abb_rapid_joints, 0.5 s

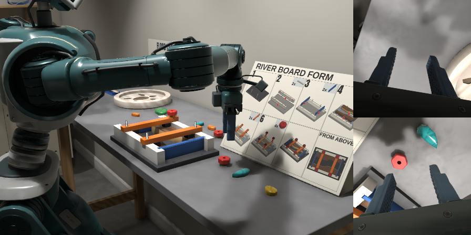R joints 98 30 -99 91 -83 86 -111, 491 -119 110, -1 0 -100, -15 -99 0, 52. L joints 73 136 -83 111 100 -81 -77, 111 599 114, 0 -1 -100, 78 62 0, 47. Torso joints 387. Base. Camera 163 -1056 456, 18 94 -29, 98 -20 -2
T_ROB_R: MoveAbsJ [98.4,30.3,-98.7,91.2,-82.6,85.7,-111.4], vmax, fine, tool0;
T_ROB_R: g_MoveTo 51.5;
T_ROB_L: MoveAbsJ [72.8,136.3,-83.1,111.3,100.2,-81.0,-76.7], vmax, fine, tool0;
T_ROB_L: g_MoveTo 46.5;
Set_torso [386.8];
Set_base [0.0,0.0,0.0];

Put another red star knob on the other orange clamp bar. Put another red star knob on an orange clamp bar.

T_ROB_R: MoveAbsJ [94.6,25.8,-100.2,89.2,-85.5,82.2,-109.2], vmax, fine, tool0;
T_ROB_R: g_MoveTo 46.1;
T_ROB_L: MoveAbsJ [76.1,138.3,-92.3,97.9,99.0,-77.3,-80.5], vmax, fine, tool0;
Set_base [-0.2,0.0,0.0];
